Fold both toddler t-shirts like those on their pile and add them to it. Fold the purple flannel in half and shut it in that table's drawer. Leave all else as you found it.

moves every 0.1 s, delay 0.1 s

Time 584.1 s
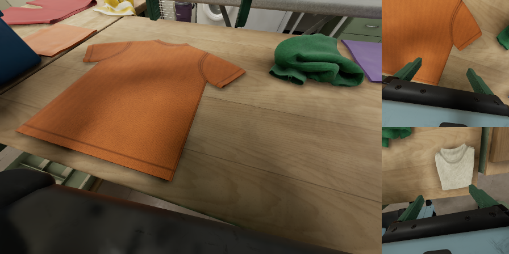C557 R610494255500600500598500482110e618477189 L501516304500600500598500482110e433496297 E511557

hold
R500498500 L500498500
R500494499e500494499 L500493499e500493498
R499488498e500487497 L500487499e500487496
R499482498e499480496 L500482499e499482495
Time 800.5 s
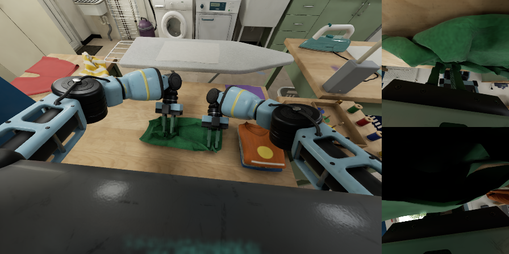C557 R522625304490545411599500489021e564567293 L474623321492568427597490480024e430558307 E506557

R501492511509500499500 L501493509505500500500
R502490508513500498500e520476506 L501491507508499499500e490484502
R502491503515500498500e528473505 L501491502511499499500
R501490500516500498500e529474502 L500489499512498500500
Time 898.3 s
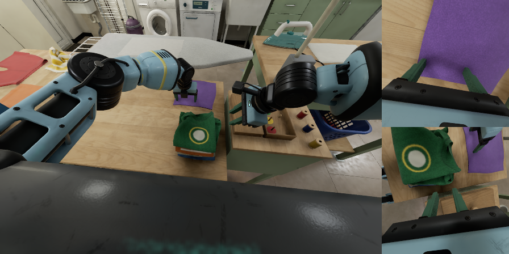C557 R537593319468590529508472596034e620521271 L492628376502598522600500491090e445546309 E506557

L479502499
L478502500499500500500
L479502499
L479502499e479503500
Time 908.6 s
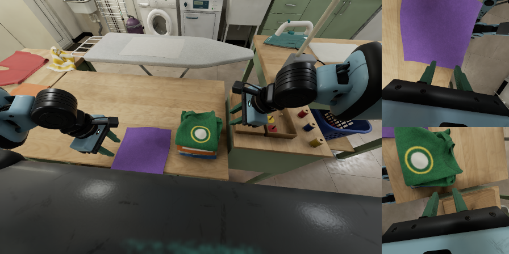C557 R537593319468590529508472596034e620521271 L429608295510599499491500400044e359537257 E506557

L505500505 B495505500
L505500505 B494505500
L506500506 B494505500
L507500506 B493506500
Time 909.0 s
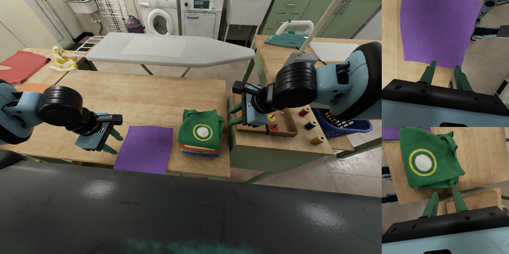C557 R537593319468590529508472596034e620521271 L431608297510599499491500400044e361535261 E506557

L507500506 B493507500
L507500507 B492507500
L507500508 B492507500
L509500508 B491507500
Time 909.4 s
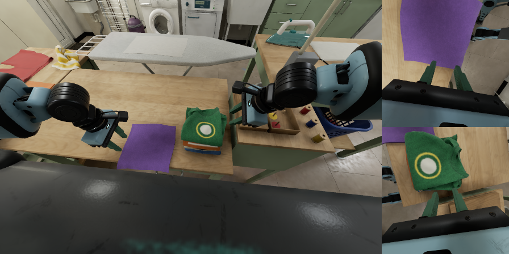C557 R537593319468590529508472596034e621521271 L435608300510599499491500400044e363534266 E506557

L509500508 B491508500
L509500508 B490508500
L509500509 B490508500
L510500509 B490509501
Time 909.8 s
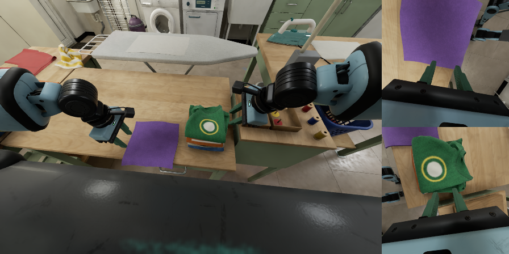C557 R537593319468590529508472596034e621521271 L438608304510599499491500400044e366533271 E506557

L511500510 B489509501
L510500510e510494513 B489509500
L510500510 B489510500
L511499511 B489510500
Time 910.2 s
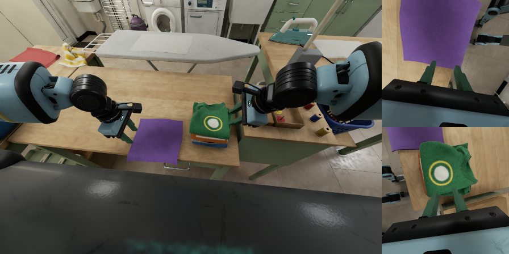C557 R537593319468590529508472596034e621521271 L443608308510599499491500400044e371532277 E506557

L511500511 B488510500
L512500511 B488511500
L512500510 B488511500
L511500511 B487510500
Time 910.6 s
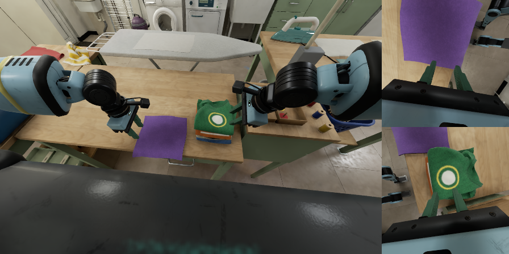C557 R537593319468590529508472596034e621521271 L448608313510599499491500400044e375531283 E506557

L512500512 B487510500
L513500511 B487511500
L513500511 B487512500
L512500512 B487512500
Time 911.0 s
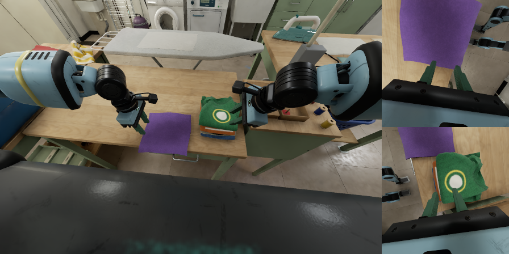C557 R537593319468590529508472596034e621521271 L453608318510599499491500400044e381530288 E506557

L512500513 B487511500
L513500512 B487511500
L513500511e514497510 B487511500
L512500512 B487511500
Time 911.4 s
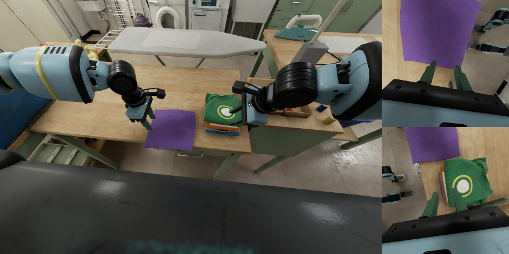C557 R537593319468590529508472596034e621521271 L459608323510599499491500400044e386531293 E506557

L512500513 B487512500
L513500512 B487512501
L513500512 B486511501
L512500511 B487511500
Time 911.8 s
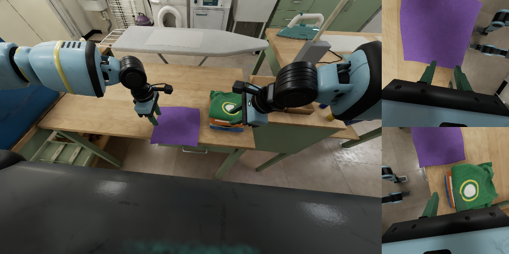C557 R537593319468590529508472596034e621521271 L464608329510599499491500400044e393530297 E506557

L513499511 B487511500
L513500512 B487511500
L512500512 B487511500
L512500511 B488511500
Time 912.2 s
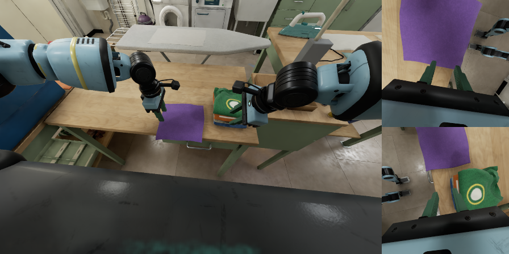C557 R537593319468590529508472596034e621521271 L470608334510599499491500400044e399531300 E506557

L512500511 B488511500
L511500512e515498506 B488510500
L512500511 B488510500
L512499511 B488510500
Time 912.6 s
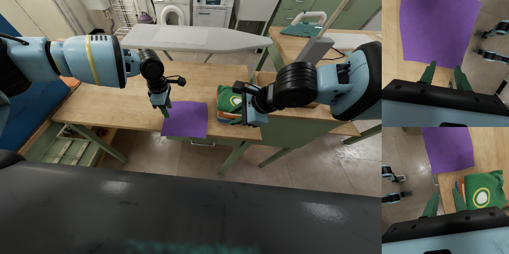C557 R537593319469590529508472596034e621521271 L475608339510599499491500400044e405532303 E506557

L511501510 B488510500
L510500510 B489510500
L510500510 B489510500
L510500510 B489509500
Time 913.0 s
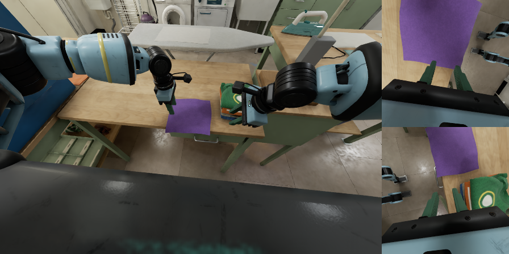C557 R537593319468590529508472596034e621521271 L480608343510599499491500400044e411532306 E506557

L510500509 B490508500
L510500508 B490508500
L509500509 B491508500
L508500508 B491508500
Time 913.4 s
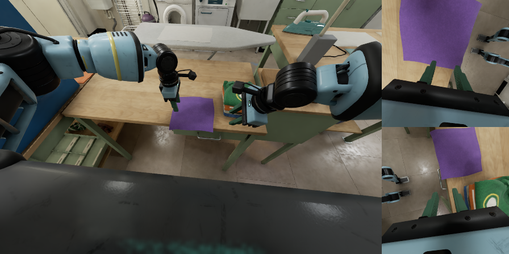C557 R537593319468590529508472596034e620521271 L484608347510599499491500400044e416534307 E506557

L508500508 B491508500
L508500507 B492507500
L508500507 B493506501
L507500507 B493506501
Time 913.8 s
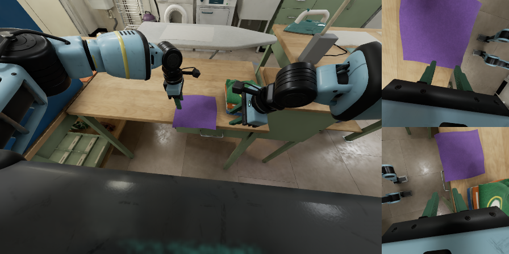C557 R537593319469590529508472596034e621521271 L487608351510599499491500400044e421535308 E506557

L506500507 B493506500
L506500505 B494505500
L505500505 B494505500
L505500505 B494505500
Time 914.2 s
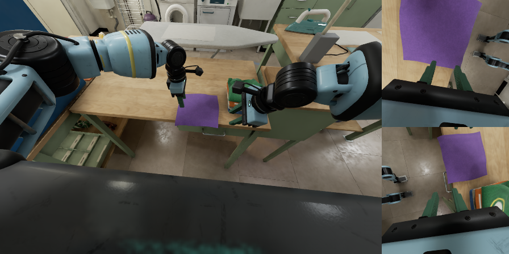C557 R537593319469590529508472596034e621521271 L490608353510599499491500400044e425536309 E506557

L505500504 B495504500
L504500504 B496503500
L504501503 B497503500
L503501503 B497503500
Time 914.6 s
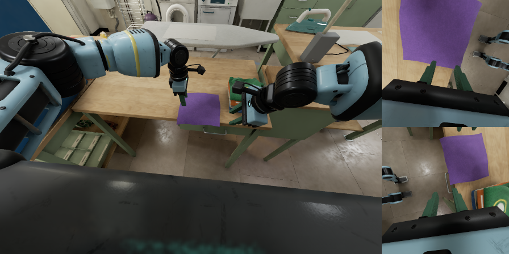C557 R537593319468590529508472596034e620521271 L492608355510599499491500400044e427537309 E506557

L502500503 B497502500
B498502500
L502499501
B499501500
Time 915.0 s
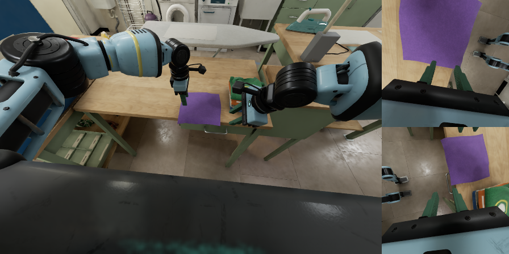C557 R537593319468590529508472596034e620521271 L493608356510599499491500400044e429537309 E506557

hold
hold
L500500500
hold
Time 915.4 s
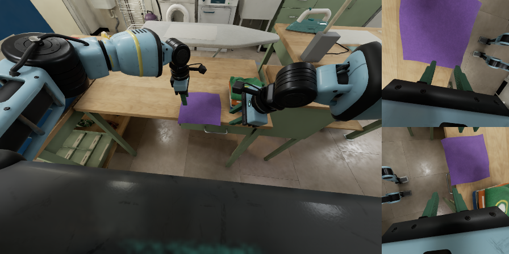C557 R537593319468590529508472596034e620521271 L493608356510599499491500400044e429537309 E506557

hold
hold
hold
R499509499504500499500
R498519498508501498500
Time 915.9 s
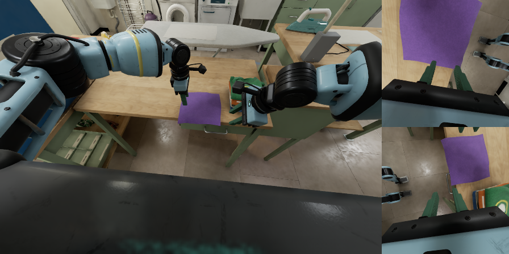C557 R537593319468590529508472596034e620521271 L493608356510599499491500400044e429537309 E506557

R498526496510501497500
R498531496511501497500
R497534497513501496500
R497536498514502496500
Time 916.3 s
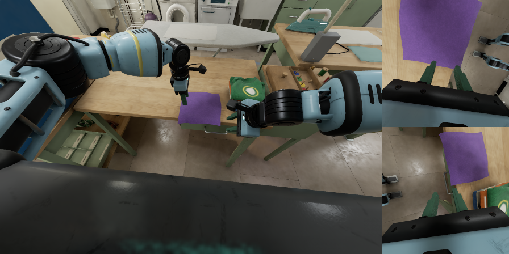C557 R536604318472587542508459591034e619528273 L493608356510599499491500400044e429537309 E506557

R498536498515502496500e492538509
R499535498515501496500
R498531499514501497500
R499529501512501498500
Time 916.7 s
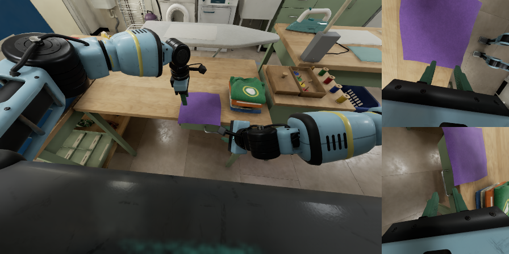C557 R535619317478577560507440580034e616544277 L493608356510599499491500400044e429537309 E506557

R499527504510500498500
R500526507509500499500
R501525510508500499500e492522500
R502525513508500499500e491519501
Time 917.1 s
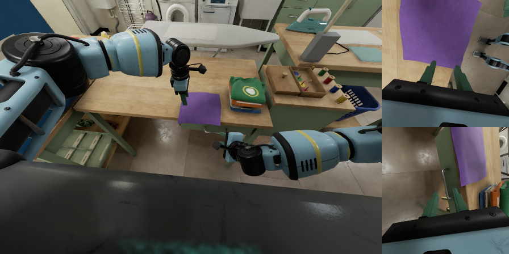C557 R535631319481567571506428569034e613558277 L493608356510599499491500400044e429537309 E506557

R502523515508500499500
R501520513507500500500
R502516512506500500500
R502512510505500499500
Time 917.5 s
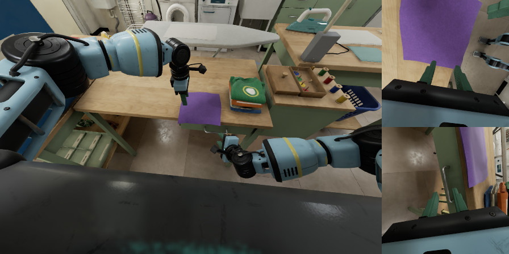C557 R535641324481559579505421561034e609567277 L493608356510599499491500400044e429537309 E506557

R501506506
hold
R500500500
hold
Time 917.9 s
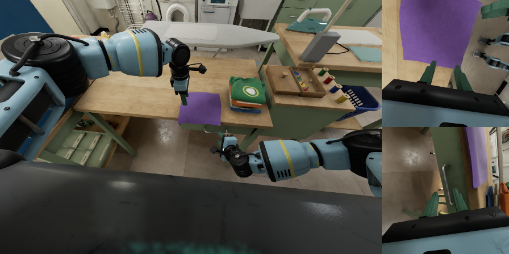C557 R536645327482555581505418557034e608570276 L493608356510599499491500400044e429537309 E506557

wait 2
R501502503500500500495
R501504506
R501506509
R501507510
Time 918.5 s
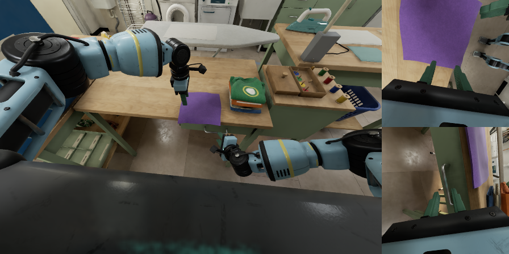C557 R536646328482555581505418557029e608570276 L493608356510599499491500400044e429537309 E506557

R501507511
R501508512e494500504
R501507512
R502506512
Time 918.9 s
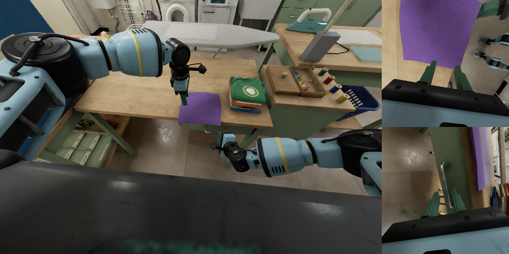C557 R536649333482555581505418557029e606571277 L493608356510599499491500400044e429537309 E506557

R501506509
R500505507
hold
hold
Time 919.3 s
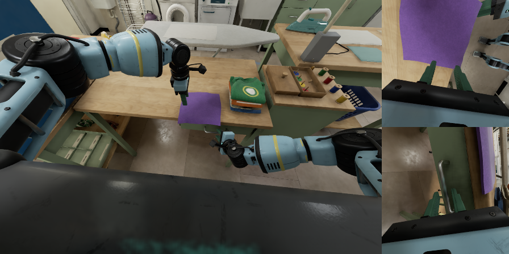C557 R537651338482555581505418557029e604572278 L493608356510599499491500400044e429537309 E506557

hold
R501500500
R501500500500500500471
hold
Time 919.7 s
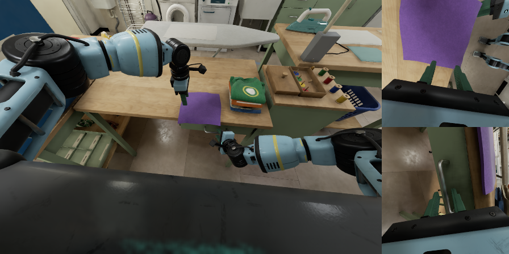C557 R537652338482555581505418557029e604572278 L493608356510599499491500400044e429537309 E506557

hold
hold
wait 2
R499502497
R499502494
